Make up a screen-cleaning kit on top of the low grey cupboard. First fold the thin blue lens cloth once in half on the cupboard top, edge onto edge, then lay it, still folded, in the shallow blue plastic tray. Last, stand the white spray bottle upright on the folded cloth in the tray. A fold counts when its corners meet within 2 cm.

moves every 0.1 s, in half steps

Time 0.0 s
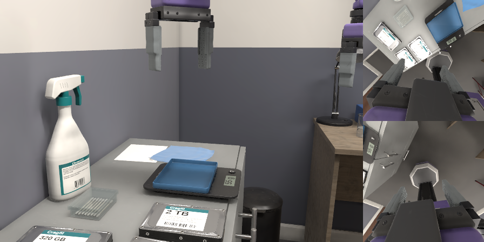C513 R599523436500600500586500552094e682472452 L497511400500600500586500552094e576458369

hold
L500502502
L498510511496504501500
L496526529490508500500e482508514
L493546553482514502500e470512523
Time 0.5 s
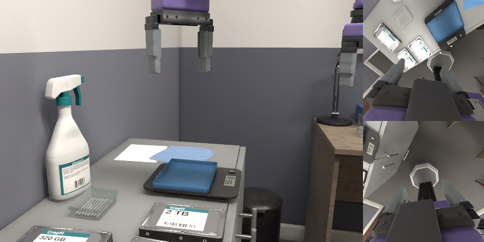C513 R600523436500600500586500552094e682472452 L497513401500600498587501550094e575459371

L492568577476520503500e456520532
L494588599475528505500e447528542
L501604622477534507500e441538549
L513618642481538508500e433548553
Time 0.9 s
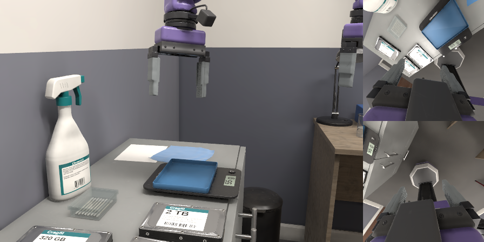C513 R599523436500600500586500552094e682472452 L496529420495598482594511533094e566463377

L525626658489540508500e429560553
L538630672502540508500e427568552
L549624678515538505500e429576550
L555612678527532501500e429580543
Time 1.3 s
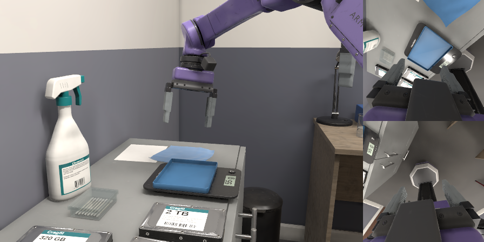C513 R599523436500600500586500552094e682472452 L501548445488598482598515513094e553475387

L556594672535522499500e432586539
L547574660542512495500e437584529
L534554644545502493500e443582522
L515538623545494491500e450578514
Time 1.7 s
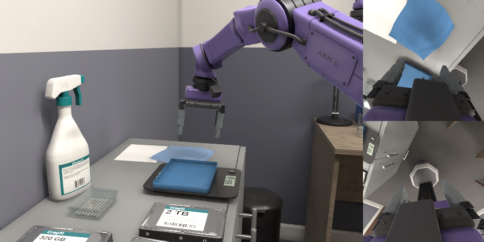C513 R599523436500600500586500552094e682472452 L510563473489599504599510506094e542490393

L496526601543488491500e455568509
L483518577537486490500e464558503
L475510558531486492500e471546500
L476506540524486495500e477536499
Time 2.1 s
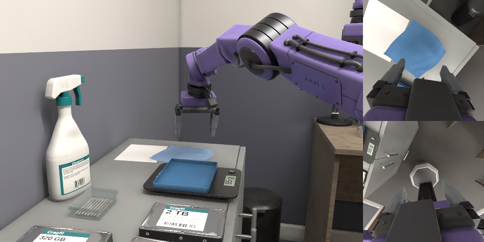C513 R599523436500600500586500552094e682472452 L509567488494597524599502515094e536501395

L483504524516490497500
hold
hold
hold
hold
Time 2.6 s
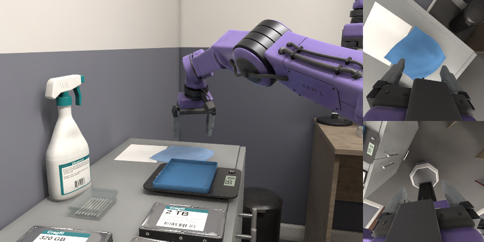C513 R599523436500600500586500552094e682472452 L507567491494595531598500519094e534504394

hold
L500522498500500500466
L500544498
L500560498
L498558500
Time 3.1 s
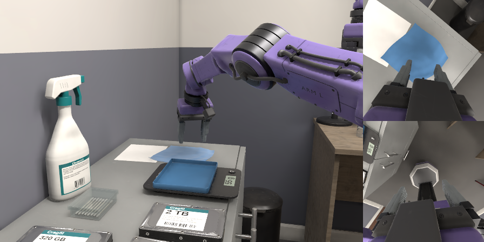C513 R599523436500600500586500552094e682472452 L506573491494595530598500519060e534506395

L498548500
L500538500
L500532500
L500530500
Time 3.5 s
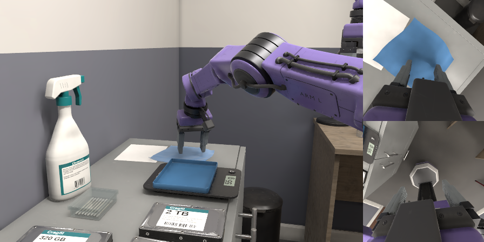C513 R599523436500600500586500552094e682472452 L506581491494595530598500519060e534510396

L500520500
hold
hold
L500504500
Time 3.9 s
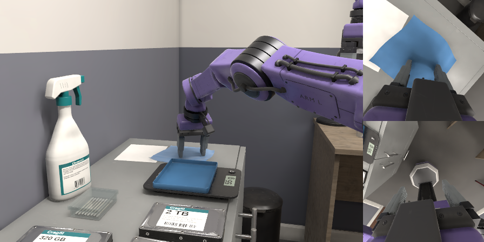C513 R599523436500600500586500552094e682472452 L506583491494595531598500519060e534511396

L500506500498500500500
L500508500
hold
hold
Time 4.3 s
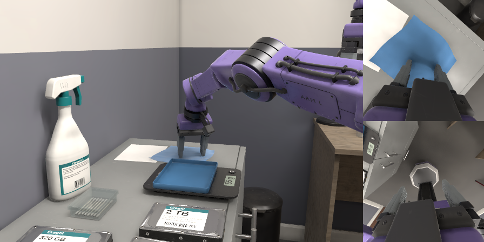C513 R600523436500600500586500552094e682472452 L506583491494595530598500519060e534511396

L514506497500494500500
L527504494500488500500
L543504493500482500500
L551504491500480500500
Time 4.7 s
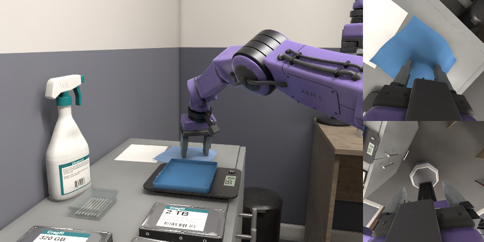C513 R599523436500600500586500552094e682472452 L510583490492595530597500525060e534507396

L555504491500478500500
L555504489498476500500
L555504489498476500500
L552504487498478500500
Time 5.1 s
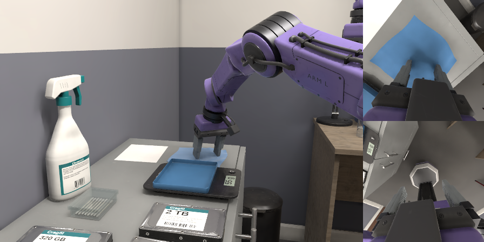C513 R599523436500600500586500552094e682472452 L519583488488595529593500538060e539500396

L537504490500486500500
hold
hold
hold
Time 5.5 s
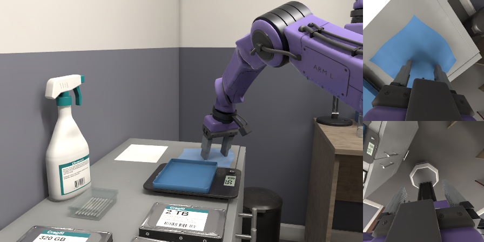C513 R600523436500600500586500552094e682472452 L523583487486595528590500544060e542496396

hold
L498480500
L494456501
L482440502502510500500e481482479
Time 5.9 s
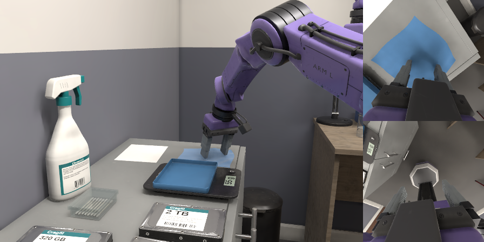C513 R599523436500600500586500552094e682472452 L523581487486595528590500544060e542495395

L469444500504522501500e466490474
L453460502506532501500
L441474502508540500500
L433484504511542502500
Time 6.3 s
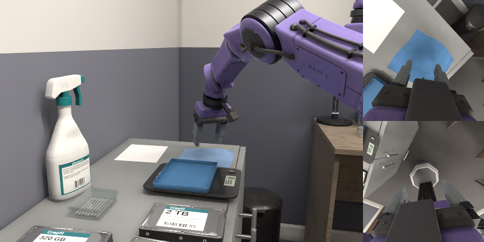C513 R599523436500600500586500552094e682472452 L516572488491594533596499529060e535495391

L431486502511544502500
L433484502511544502500
L435484501511544502500
L435486503511542502500
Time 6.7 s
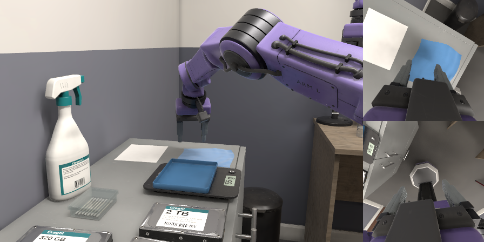C513 R599523436500600500586500552094e682472452 L505570488500592540600499502060e527501387

L441488502509538502500
L459492500506526501500
hold
L496498501
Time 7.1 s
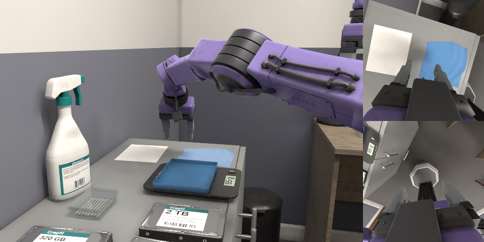C513 R599523436500600500586500552094e682472452 L497568488507590543599500484060e524508387

hold
hold
L502522500498500500468
L504544497498502500500
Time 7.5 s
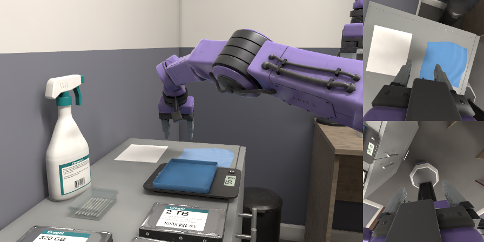C513 R599523436500600500586500552094e682472452 L497568488507590543599500484060e524508388

L504556497
L504552497498502500500
L502542498
L502536498
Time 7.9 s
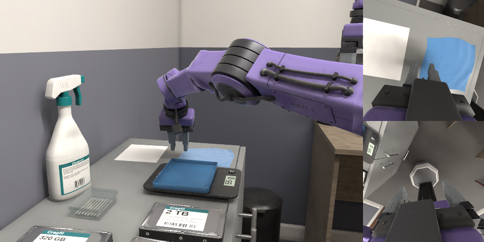C513 R599523436500600500586500552094e682472452 L498578488507591542599500483028e524512388

L500530500
L500528500
L500520500
hold
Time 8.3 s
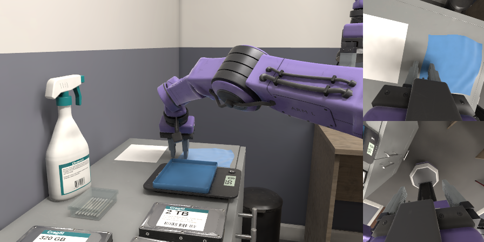C513 R599523436500600500586500552094e682472452 L497583488507591541599500483028e524515389

hold
hold
hold
L504502499500500500494
L508502498
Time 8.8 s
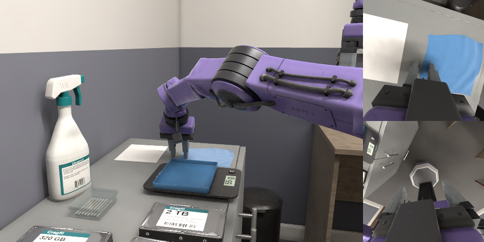C513 R599523436500600500586500552094e682472452 L498583488507591542599500483026e524514389

L510502498
L510502500500500500494
L510502500
L510502500500500500494
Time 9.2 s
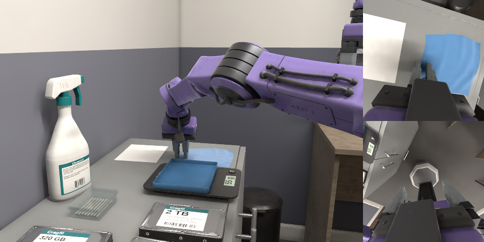C513 R599523436500600500586500552094e682472452 L499583488507591542599500483016e524513388

L512502498
L510502498500500500497
hold
L504500499498500500497
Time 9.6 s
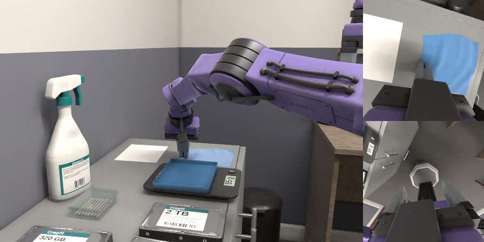C513 R600523436500600500586500552094e682472452 L501583487507591542599500483003e524512388

L502492500
L504482499
L506472499
L506470499
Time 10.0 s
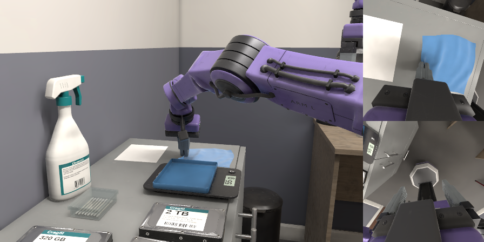C513 R599523436500600500586500552094e682472452 L501581487507591541599500483002e524510387

L504478499500500500504
L502488500
hold
hold
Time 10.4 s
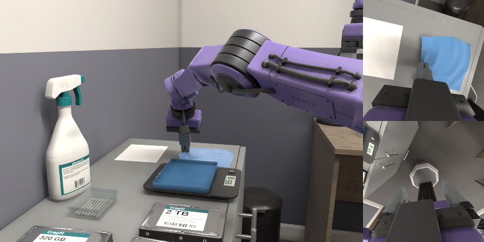C513 R599523436500600500586500552094e682472452 L502578487507591541599500483002e524508387

hold
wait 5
Le495506495
Le488516492
Le483524489
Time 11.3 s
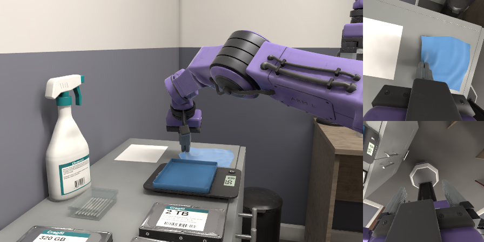C513 R599523436500600500586500552094e682472452 L502578487507591541599500483002e523509386

Le483528489
Le486528491
Le486532491
L504494499502500508500
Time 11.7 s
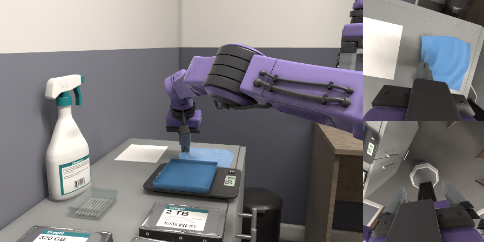C513 R599523436500600500586500552094e682472452 L502578487507591541599500483002e520514385

L510484500505500524500
L520474498508502537500e488452474
L528468496509502543500e497436476
L534470495507502545500e507436484
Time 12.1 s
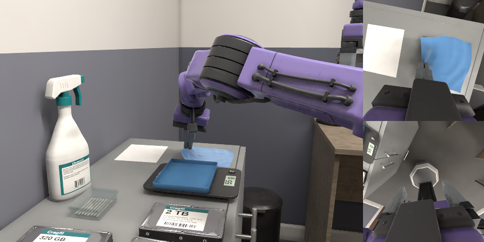C513 R599523436500600500586500552094e682472452 L504575487494590544597515483002e518508381

L536474495507500545500e521430494
L538478494507500545500e529434504
L542482493507500545500
L543486493507502545500
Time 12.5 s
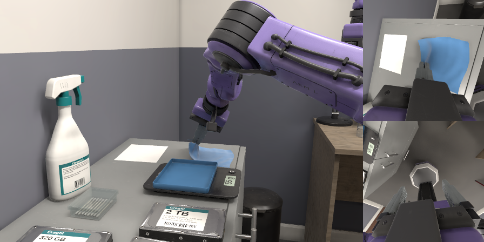C513 R599523436500600500586500552094e682472452 L511570486468581549588544484002e523497380

L545492493508502547500
L543498493508500547500
L543502493508500547500e557478537
L542508493507500545500
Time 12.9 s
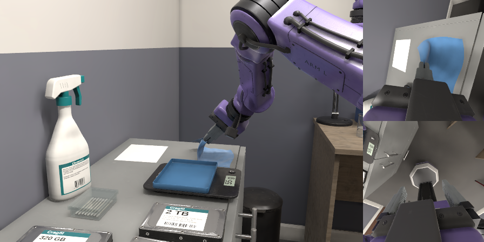C513 R599523436500600500586500552094e682472452 L519569485448567553572568486002e532489385

L542514493509500545500
L534514495508500537500
hold
hold
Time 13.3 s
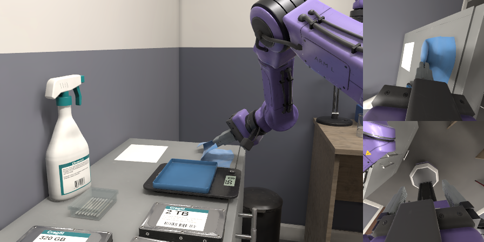C513 R600523436500600500586500552094e682472452 L525571484434551555555583489002e541489392

L500500500500500502500
hold
L500500500
hold
L506506499501500504500
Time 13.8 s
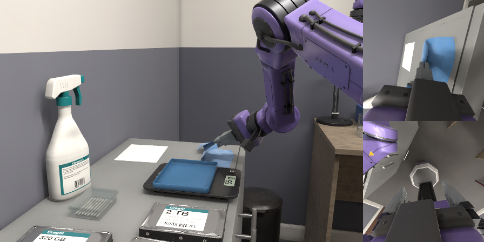C513 R599523436500600500586500552094e682472452 L525572484434550556555583489002e541490392

L518514496502500512500
L526524497503500514500
L528526496
L524530497500500500500
